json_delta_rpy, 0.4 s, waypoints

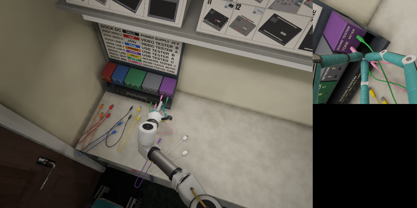R 745 -195 188, 79 2 -61, -61 -2 -79, 4, tips 0 -11 197, 6 3 196, -6 3 196. Base. Camera 300 -313 1097, 44 15 -88, 34 -94 1

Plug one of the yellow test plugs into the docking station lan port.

{"arm": {"position": {"x": -76.8, "y": 60.9, "z": -4.1}, "rotation": {"roll": 0.3, "pitch": 0.0, "yaw": -1.7}, "grip": 0.11, "thumb": {"thumb_x": 0.0, "thumb_y": -6.0, "thumb_z": 3.0}, "index": {"index_x": 8.0, "index_y": 5.0, "index_z": 4.0}, "middle": {"middle_x": -8.0, "middle_y": 5.0, "middle_z": 4.0}}, "base": {"forward": 0.0, "left": -0.1, "turn_left": 0.0}}
